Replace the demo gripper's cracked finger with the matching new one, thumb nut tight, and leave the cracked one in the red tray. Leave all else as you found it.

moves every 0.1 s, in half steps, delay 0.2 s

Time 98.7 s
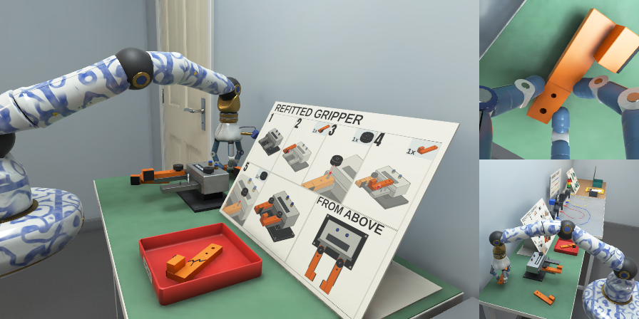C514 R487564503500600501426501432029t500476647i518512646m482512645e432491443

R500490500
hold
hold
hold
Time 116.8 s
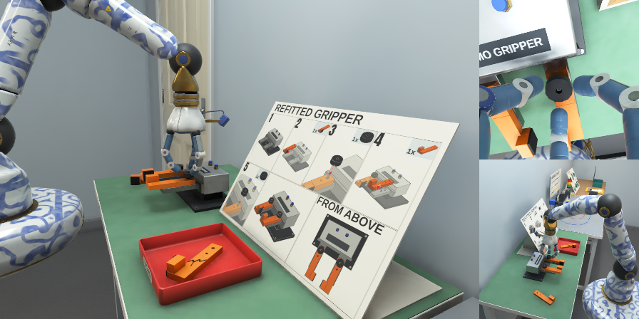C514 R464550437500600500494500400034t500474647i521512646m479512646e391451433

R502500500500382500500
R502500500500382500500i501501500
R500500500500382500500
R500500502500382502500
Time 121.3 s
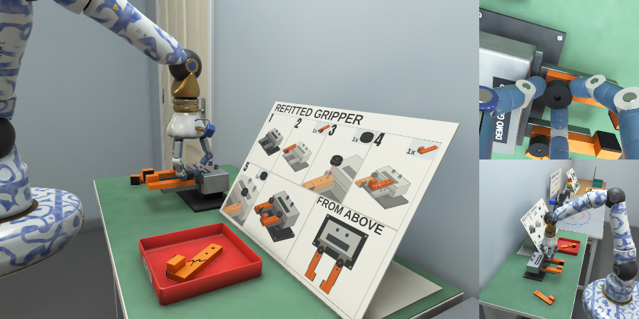C514 R464553438500600500400500500023t500478646i517510646m486509646e401453402

R500498500498618500500m512493493
R498498500500618500500
R498498500500618500500
R498498500500618500500
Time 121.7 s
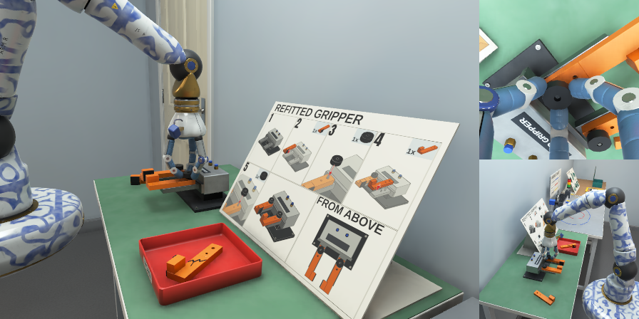C514 R464553438500600500437500578022t500478646i516510646m485508646e399452407

R498498500500618500500
R498498500500618500500
R498498500500618500500
R496498500500616500500
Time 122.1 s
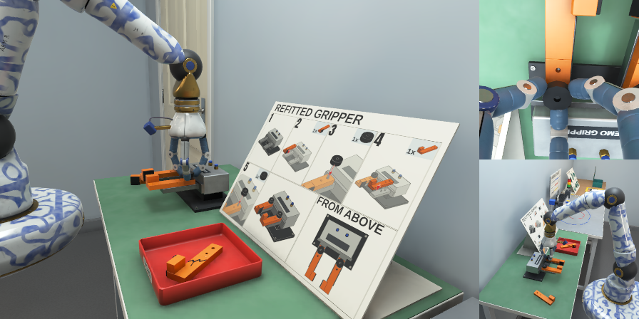C514 R464553438500600500522500598022t500479646i516510646m485509646e398451412

R496498500500618500500
R498498500500618500500
R498498502502618500500
R498498502502618500500
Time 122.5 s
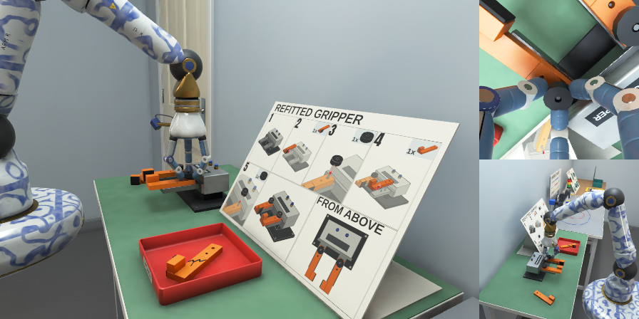C514 R465553437501600500590500544022t500479646i516510646m485509646e397451415

R498498502500618500500e497500506
R498498502500616500500
R498498502500616500500
R498498504500618500500
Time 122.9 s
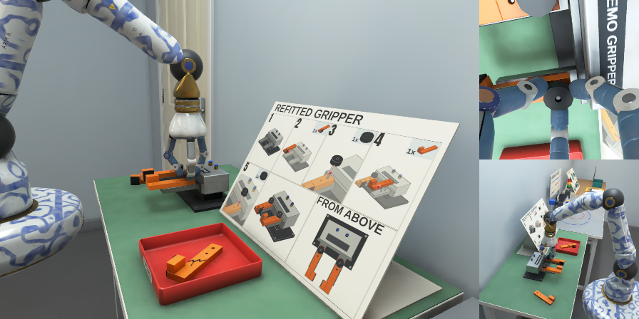C514 R465553437500600500590500457022t500479646i516510646m485509646e396451417

R498500502500618500500
R498498502500618500500
R498498504500618500500
R498500504500618498500i488493494m513492493
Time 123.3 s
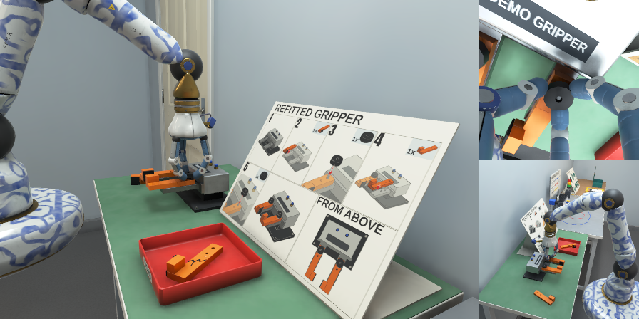C514 R464553437500600500524500403022t500479646i516510646m485509646e395451420

R498498502500618498500
R500498502500616500500
R500500502500614502500
R500498502500590500500
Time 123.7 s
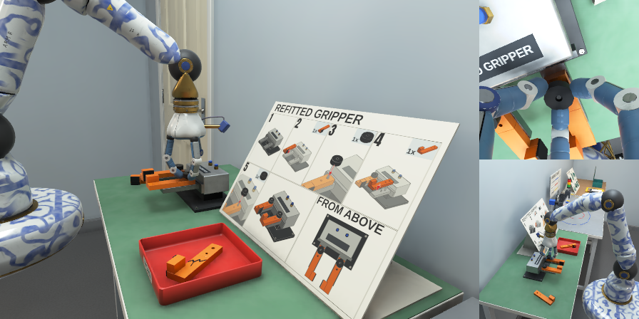C514 R464553437501600501439501421022t500479646i517510646m486509646e394450423

R500498502498558500500i487494494m512493494
R498500500500544500500e497502526
R498500500500542500500t500507497i488495495m510494495e491508557
R498500500500540500500t500506497i491497496m508495496e488516581
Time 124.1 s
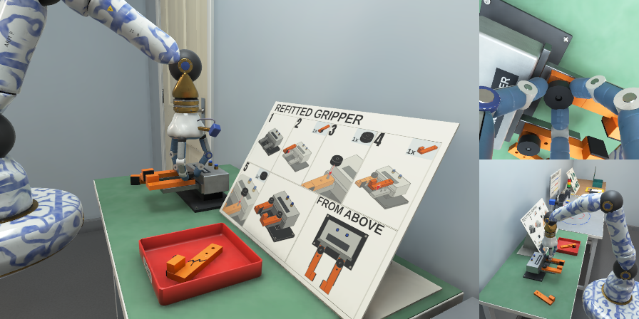C514 R464553438500600500405500469022t500479646i517510646m486509646e394451427

R500498500498534500500t500507497i490496496m509495496e489520579
R500498500498520500500t500509496i489495495m511495495
hold
Rt500508497i489496495m509495496
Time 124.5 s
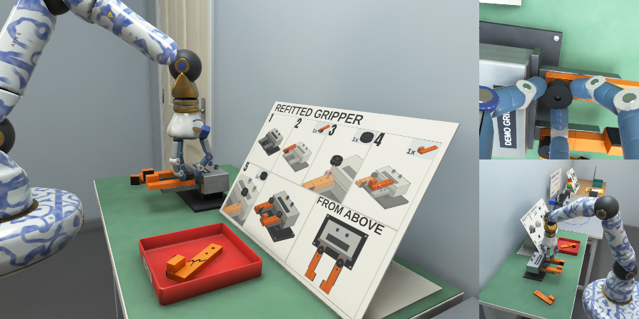C514 R464553438500600500400500496023t500478646i517510646m486509646e391454441

Rt500507497i491497496m508496496
hold
hold
R498496500
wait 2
R500492498t500505498i494497497m506497497e495500505
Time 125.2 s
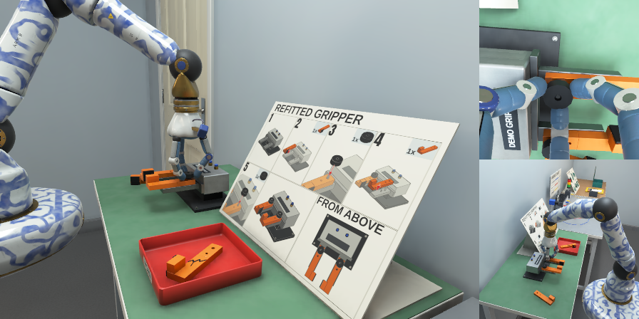C514 R464553438500600500400500497023t500478646i516511646m486509646e391454441

R500486498500492500500t500501499i498499499m501499499e494498501
R498482500500450500500t500499500i501500500m499500500e494492485
R498482498500406500500t500498500i501501500m499501500
R500488498500386500500t500498500i502501500m499502500
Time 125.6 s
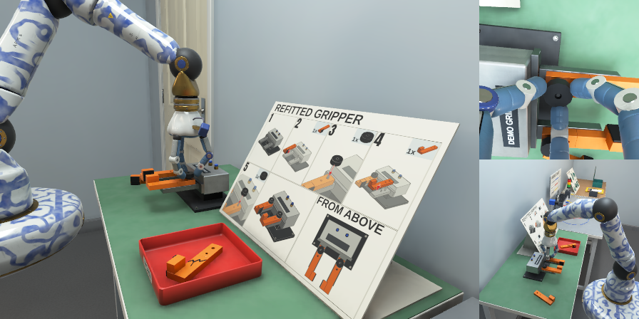C514 R464551438500600500402500481024t500478646i517511646m484509646e390453440

R502494498500382500500t500496500i505503500m493504500
R500496498500382500500i505502500
R500498500500382502500
R502500500500384502500
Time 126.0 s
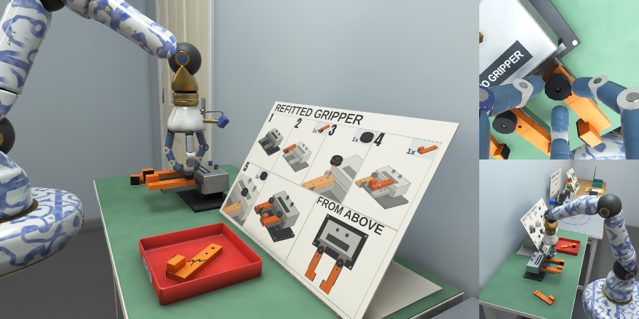C514 R464549437501600500452500412033t500474646i521513646m480512646e390451434

R502500500500382500500
R502500500502382500500
R500500500502384502500
R502500500500384502500
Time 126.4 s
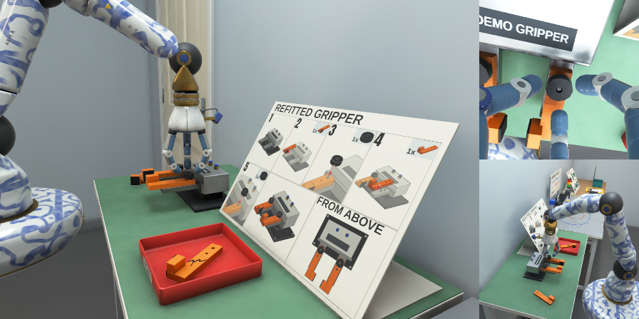C514 R464549437500600500538500408036t500474646i522513646m478513646e392450430

R502498500500382500500
R500498502500382500500
R500500502500382500500
R500500502500382500500
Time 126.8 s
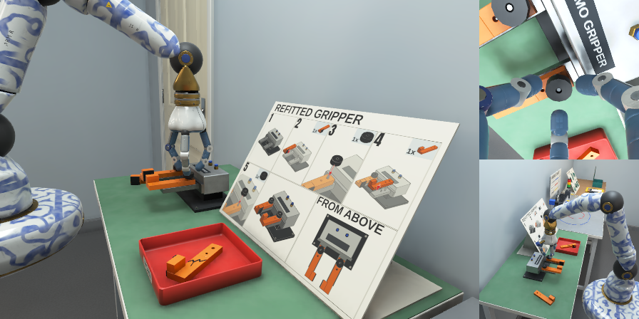C514 R464549437500600500596500472036t500474646i522513646m478513646e392450427

R500500500500382502500
R500500500500382502500
R500500502500382500500
R498500502500384500500
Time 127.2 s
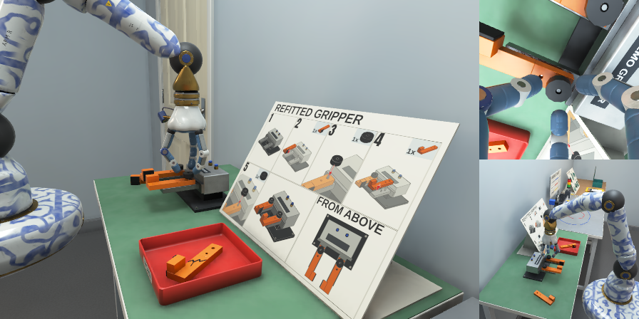C514 R464549438500600500582500557036t500474646i522513646m478513646e393450424

R498498500500382502500
R498498500500382502500
R498500500500382500500
R498500500500382500500
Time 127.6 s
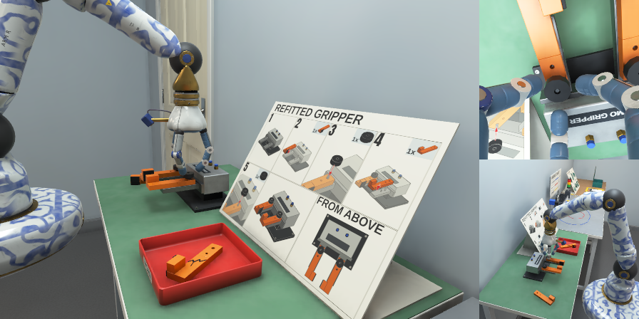C514 R464549438500600500507500600036t500474646i522513646m478513646e393450421

R498500500500382500500
R498500500500382500500
R498498498500382500500
R500498498500384502500
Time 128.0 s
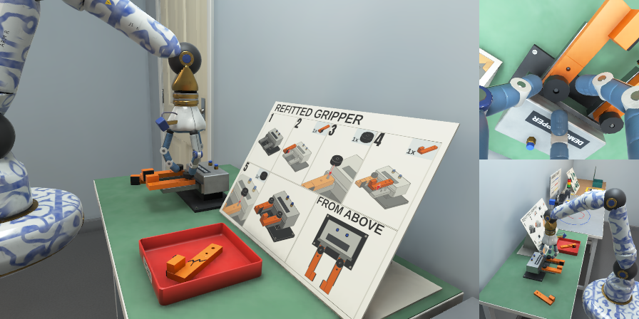C514 R463549438500600500426500567036t500474646i522513646m478513646e394449418

R500500498500388502500
R500502500500416500500
R498502500500446500500
R500504498500460500500e509504473
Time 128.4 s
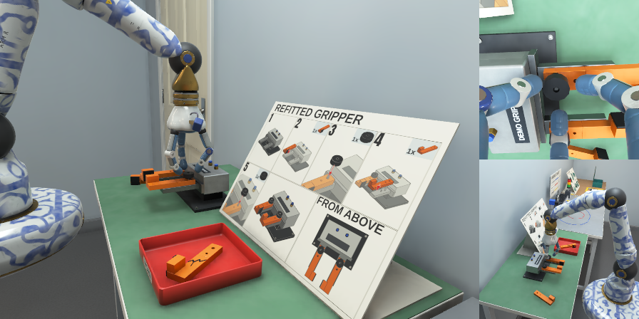C514 R463549437500600500400500495036t500474646i522513646m478513646e394450416

R500506498502462500500e519508440
R500504498502462500500e525514422
R500502500500464500500e527520421
R500506502500476500500e523520442
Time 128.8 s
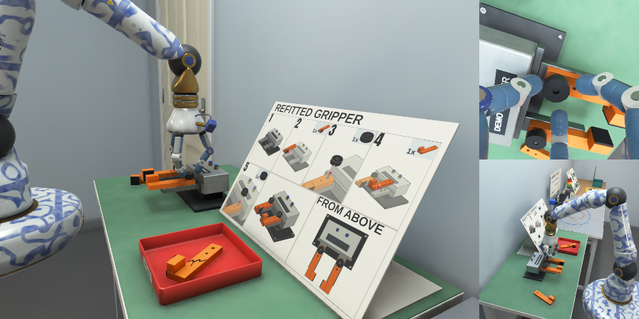C514 R463550437500600500406500466036t500474646i522513646m478513646e398451405

R502512502
R500512502
hold
Rt500500501
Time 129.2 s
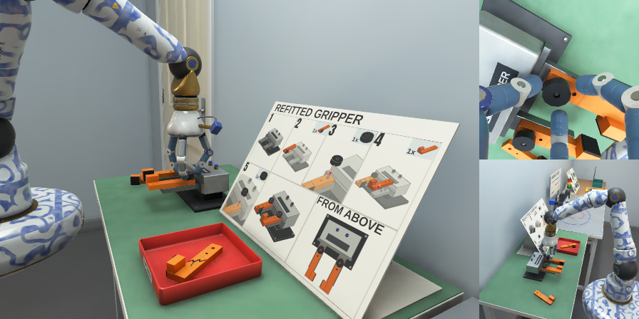C514 R464552437500600500410500456036t500474646i522513646m478513646e402454398

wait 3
Rt500499500
hold
R502500502
hold
Rt500498501
R500500500t500497501
